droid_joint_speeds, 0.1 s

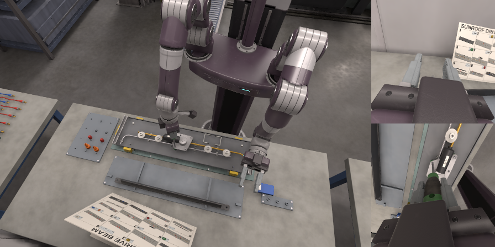R joints -7 21 34 97 0 28 56, 420 -146 214, -1 0 -100, -76 -65 1, 31. L joints 3 37 67 88 0 -97 0, 506 214 219, 100 6 -7, 6 -100 0, 45. Torso joints 887. Base. Camera 768 104 1015, -44 -24 -87, -43 90 -2

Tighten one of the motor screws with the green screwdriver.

[0.01, 0.02, -0.01, -0.01, 0.01, 0.02, -1.95, 1.00, 0.00, 0.00, 0.00, 0.00, 0.00, 0.00, 0.00, 0.52, 0.000, 0.000, 0.000, 0.00]
